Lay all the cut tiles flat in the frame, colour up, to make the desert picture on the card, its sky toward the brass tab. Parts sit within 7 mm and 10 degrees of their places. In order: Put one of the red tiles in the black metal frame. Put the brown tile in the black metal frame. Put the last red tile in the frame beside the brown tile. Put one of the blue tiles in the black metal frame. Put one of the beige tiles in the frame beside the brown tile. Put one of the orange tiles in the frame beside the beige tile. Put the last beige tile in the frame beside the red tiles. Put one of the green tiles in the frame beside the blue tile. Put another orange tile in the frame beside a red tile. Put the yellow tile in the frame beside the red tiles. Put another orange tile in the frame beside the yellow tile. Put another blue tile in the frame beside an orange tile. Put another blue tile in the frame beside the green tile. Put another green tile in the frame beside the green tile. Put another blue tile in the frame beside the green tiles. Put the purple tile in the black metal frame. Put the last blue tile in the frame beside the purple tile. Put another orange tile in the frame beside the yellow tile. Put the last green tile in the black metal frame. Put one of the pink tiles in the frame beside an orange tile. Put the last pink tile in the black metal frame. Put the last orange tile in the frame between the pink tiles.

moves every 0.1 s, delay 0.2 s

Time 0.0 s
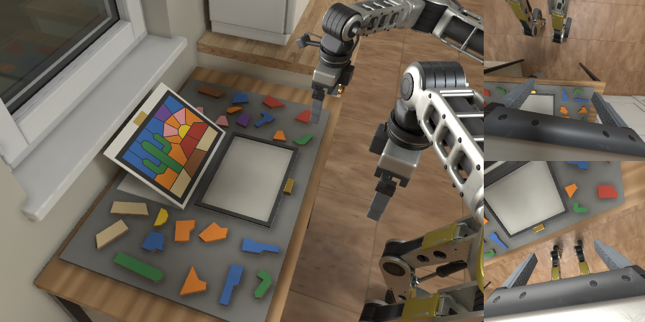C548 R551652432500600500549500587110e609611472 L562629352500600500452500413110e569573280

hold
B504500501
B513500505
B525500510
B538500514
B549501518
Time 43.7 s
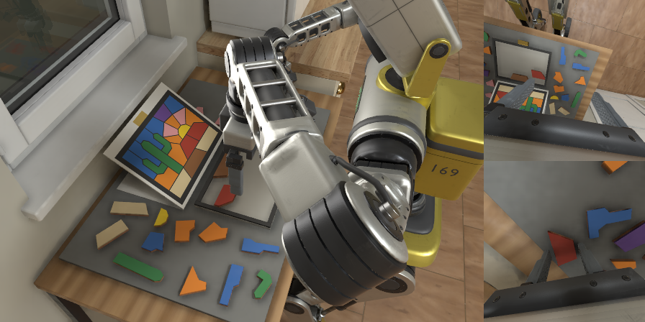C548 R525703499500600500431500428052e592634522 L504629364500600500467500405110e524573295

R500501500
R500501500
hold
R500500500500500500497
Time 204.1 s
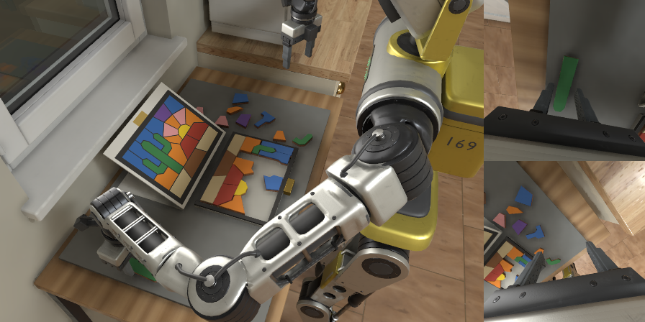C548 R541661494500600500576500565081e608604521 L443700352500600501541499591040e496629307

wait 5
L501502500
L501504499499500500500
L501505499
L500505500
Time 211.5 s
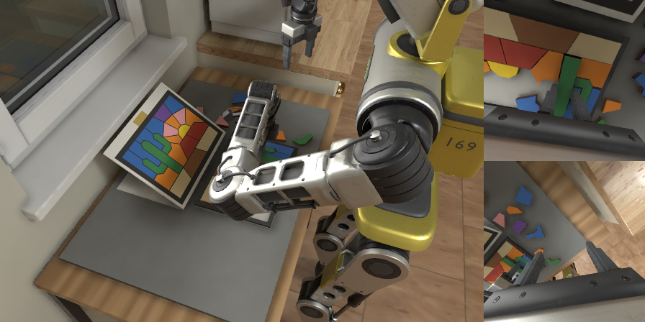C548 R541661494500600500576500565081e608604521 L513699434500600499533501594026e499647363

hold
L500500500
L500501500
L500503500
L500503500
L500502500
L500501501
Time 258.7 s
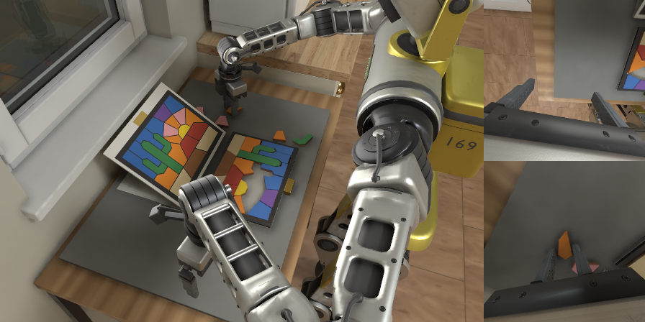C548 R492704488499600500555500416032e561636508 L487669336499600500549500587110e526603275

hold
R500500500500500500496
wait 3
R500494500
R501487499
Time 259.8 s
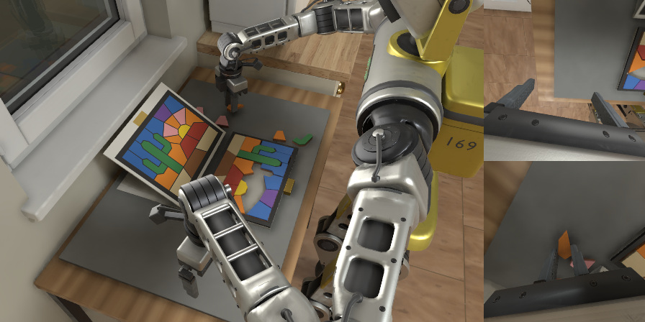C548 R493699487499600500555500416025e561634509 L487669336499600500549500587110e526603275

R518493460
R516495458500501499500
R513497457
R511498456
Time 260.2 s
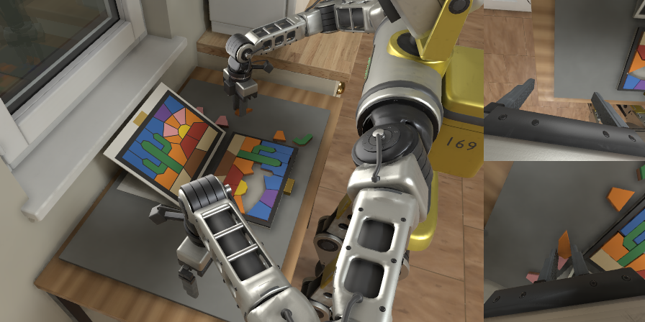C548 R500694473499600500555500416025e563634510 L487669336499600500549500587110e526603275

R509499456
R507500456
R505500456500501500500
R504500455
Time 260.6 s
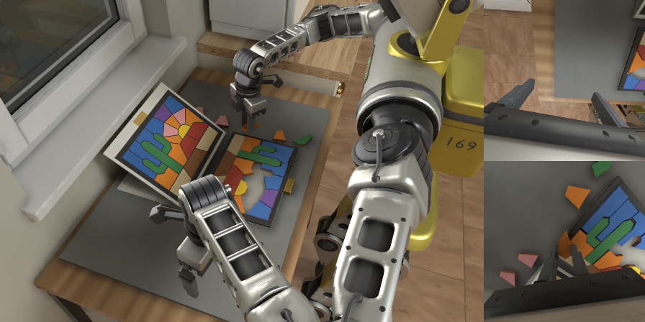C548 R505693454500600500554500416025e558639504 L487669336499600500549500587110e526603275

R503502454
R501504455
R499505458
R497506462
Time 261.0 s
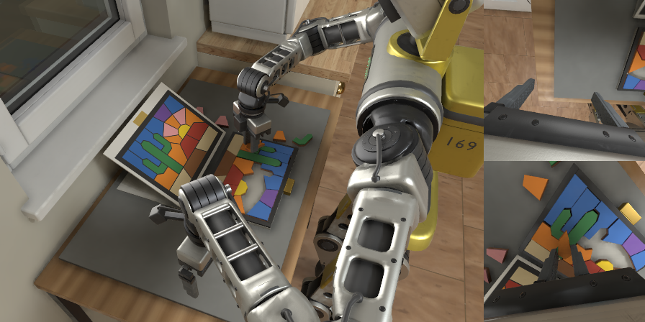C548 R507693435500600500553500415025e549644494 L487669336499600500549500587110e526603275

R497507472
R498507481
R498506490
R498505495
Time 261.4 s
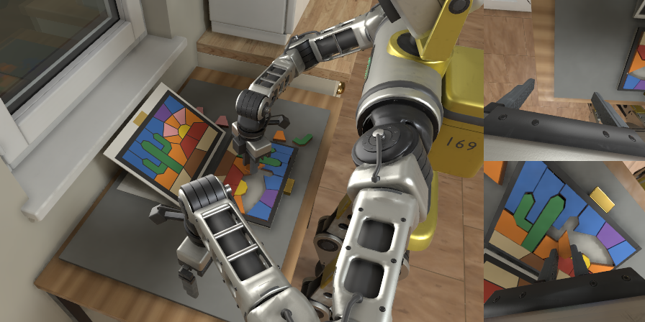C548 R507696419500600501553500415025e542647482 L487669336499600500549500587110e526603275

R499503498
hold
hold
hold
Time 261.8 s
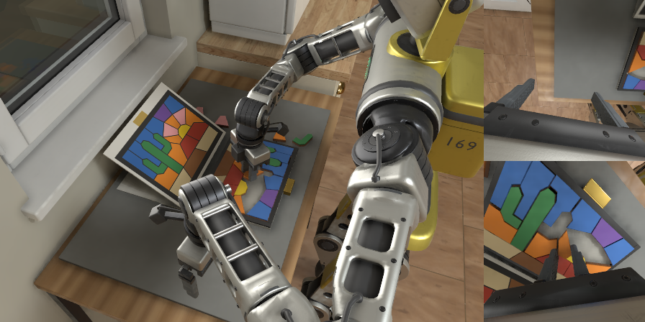C548 R506698416500600500553500415025e541648479 L487669336499600500549500587110e526603275

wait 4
R499501501
R499502501500501500500
R498502501
hold
R499501500
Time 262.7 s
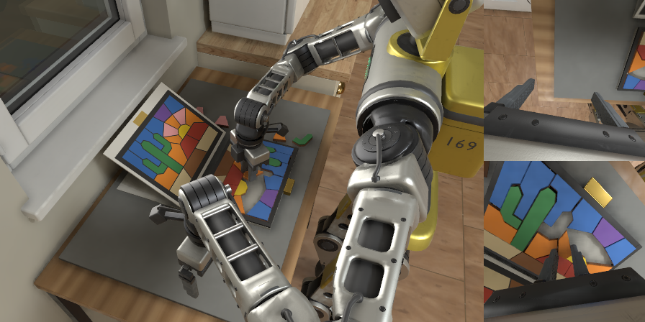C548 R506699416500600500553500415025e542648479 L487669336499600500549500587110e526603275

R500501499
hold
hold
hold
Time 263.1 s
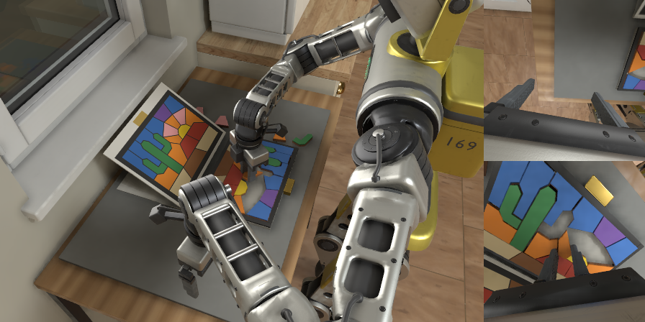C548 R505699416500600500553500415025e542648479 L487669336499600500549500587110e526603275

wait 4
R500501500
R500502500
R500502500
R500502500
R500502500
R500502501
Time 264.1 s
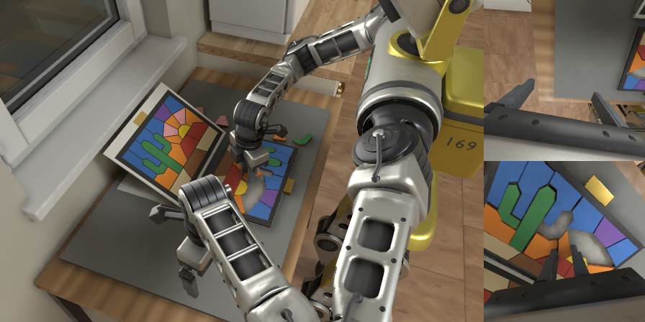C548 R506700416500600500553500415025e542649479 L487669336499600500549500587110e526603275

R500501500
hold
R499500500
R499500501
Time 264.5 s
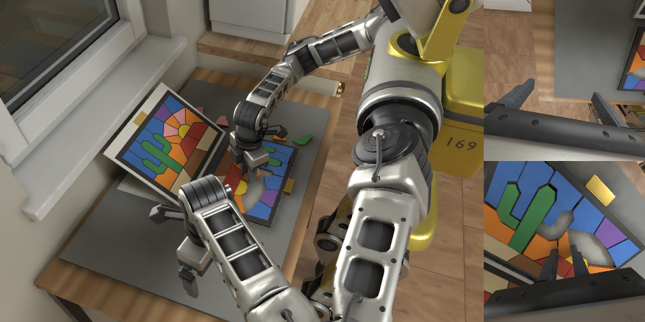C548 R506700416500600500553500415025e542649479 L487669336499600500549500587110e526603275

hold
R499499500
hold
hold
hold
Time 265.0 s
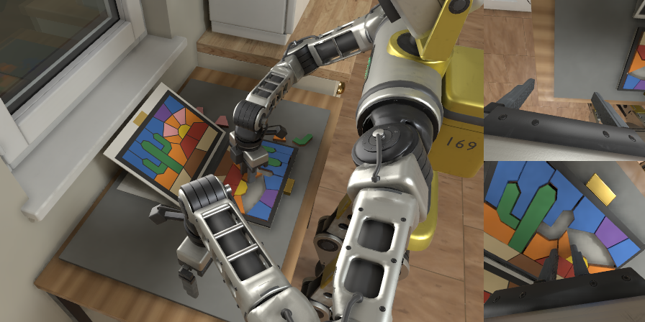C548 R505700416500600500553500415025e542649479 L487669336499600500549500587110e526603275

hold
hold
hold
R500501500
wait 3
R500500500499499501515
R500500500499499501507
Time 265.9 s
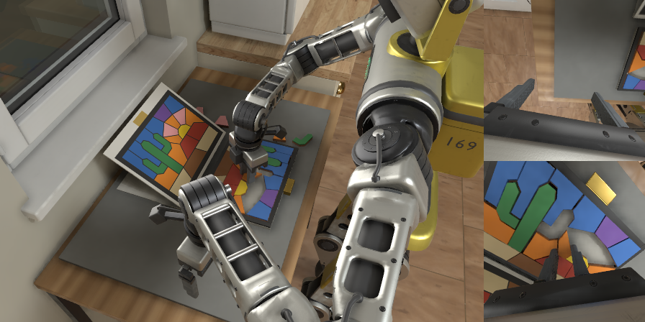C548 R505700416500600500553500415025e542649479 L487669336499600500549500587110e526603275

R500500500500500500500
hold
hold
hold
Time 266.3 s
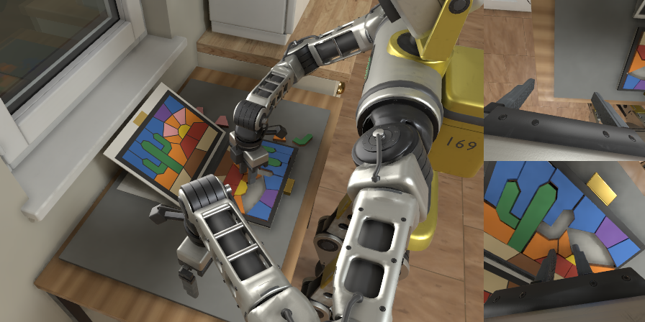C548 R505700416499600499553500415032e542649479 L487669336499600500549500587110e526603275

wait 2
R500494500
R502489501
R511488509500499499500
R521491518500498499500
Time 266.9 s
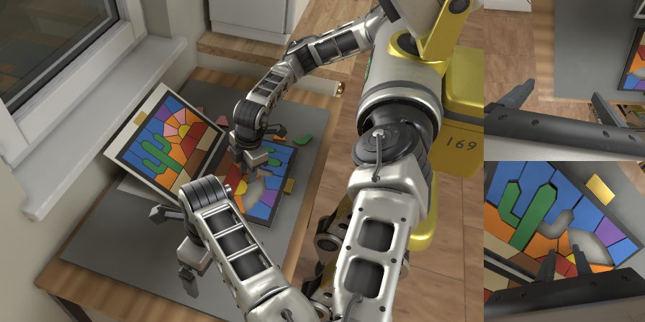C548 R505699416499600500553500415032e542648479 L487669336499600500549500587110e526603275

R529495526500495500500e522501528
R533499529500493500500
R534501530500492500500
R534502531500492500500
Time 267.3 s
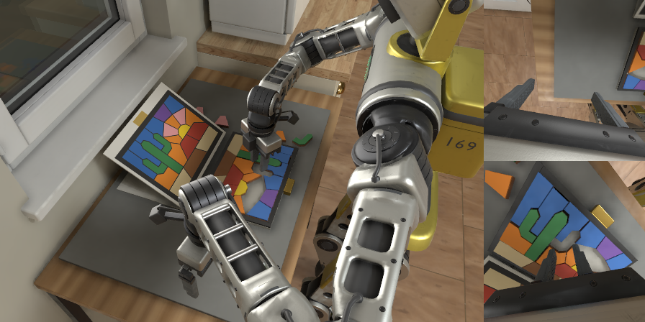C548 R515695425499600500557500418032e547648487 L487669336499600500549500587110e526603275

R535503531501492499500
R536504531501492499500
R535505531500492499500
R534506530500492500500
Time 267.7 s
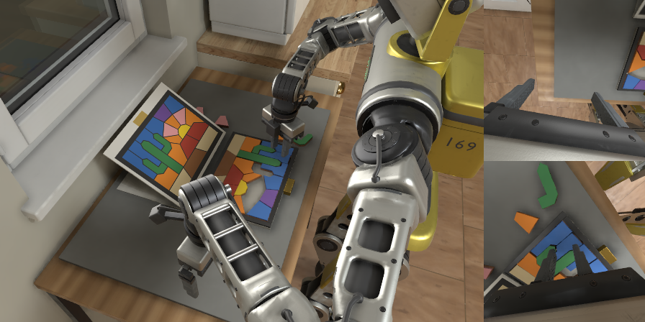C548 R529696438499600500567500426032e560645501 L487669336499600500549500587110e526603275

R532507527500493500500
R529507524500494500500
R522506519
R515504514
